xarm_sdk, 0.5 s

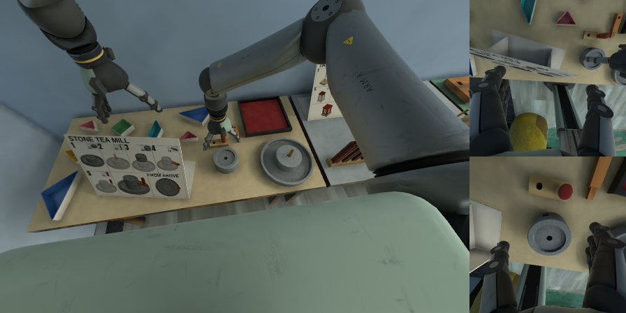R 528 -4 939, -6 0 -100, 28 -96 -2, 126, tips 0 -76 145, 23 74 147, 0 74 147, -23 74 147. L 505 244 1190, 0 0 -100, 0 -100 0, 126, tips 0 76 145, 23 -74 147, 0 -74 147, -23 -74 147. Base. Camera 120 -6 1546, 47 -7 -88, -14 -99 0
right.set_servo_cartesian([527.5, -4.3, 938.9, -179.0, 3.0, 16.4])
right.set_gripper_position(850)
right.move_thumb(0.0, -75.7, 145.0)
right.move_index(23.0, 73.9, 146.6)
right.move_middle(0.0, 74.3, 146.8)
right.move_ring(-23.0, 74.2, 146.6)
left.set_servo_cartesian([504.7, 244.0, 1190.0, 179.9, 0.1, 0.0])
left.set_gripper_position(850)
left.move_thumb(0.0, 75.8, 144.9)
left.move_index(23.0, -74.1, 146.5)
left.move_middle(0.0, -74.1, 146.5)
left.move_ring(-23.0, -74.1, 146.5)
base.move(0.0, 0.0, 0.0)

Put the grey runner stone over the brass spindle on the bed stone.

right.set_servo_cartesian([531.1, 1.9, 904.7, -179.4, -0.2, 21.2])
right.move_thumb(0.0, -74.7, 145.6)
right.move_index(23.0, 73.9, 146.5)
right.move_middle(0.0, 74.0, 146.5)
right.move_ring(-23.0, 74.1, 146.4)
left.set_servo_cartesian([505.5, 241.7, 1190.3, 180.0, 0.2, 0.0])
base.move(0.0, -0.1, 0.0)
